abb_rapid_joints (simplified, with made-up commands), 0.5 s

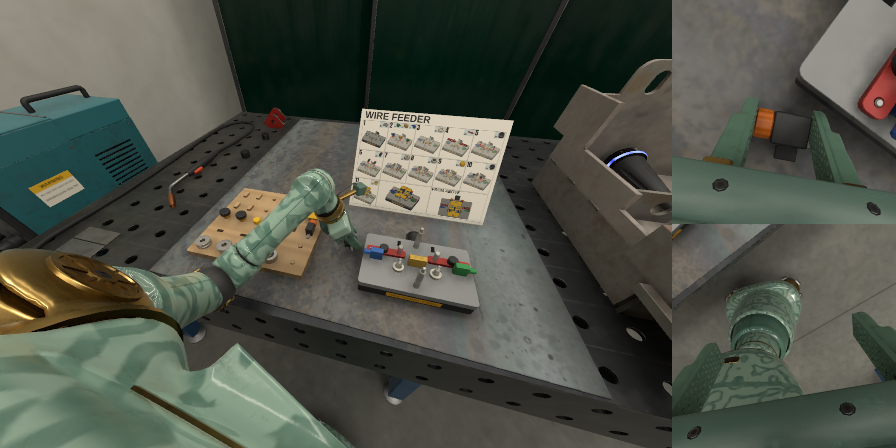R joints 136 50 -88 123 -98 126 -147, 335 -195 333, 0 0 -100, 0 -100 0, 110. L joints 28 29 -10 111 83 -115 -162, 517 244 36, 38 -31 -87, -70 -72 -5, 43. Torso joints 304. Base. Head 35 44. Camera 147 47 494, 59 41 -70, 57 -82 0
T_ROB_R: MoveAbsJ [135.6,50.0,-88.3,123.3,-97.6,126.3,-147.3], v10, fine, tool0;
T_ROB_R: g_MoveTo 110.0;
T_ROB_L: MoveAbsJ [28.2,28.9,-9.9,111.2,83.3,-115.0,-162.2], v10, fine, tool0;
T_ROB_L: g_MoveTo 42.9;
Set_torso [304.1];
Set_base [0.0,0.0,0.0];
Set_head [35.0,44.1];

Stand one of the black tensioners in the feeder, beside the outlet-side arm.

T_ROB_R: MoveAbsJ [135.6,50.0,-88.3,123.3,-97.6,126.2,-147.2], v10, fine, tool0;
T_ROB_L: MoveAbsJ [23.4,34.7,-6.9,121.4,95.6,-118.0,-162.6], v150, fine, tool0;
T_ROB_L: g_MoveTo 33.7;
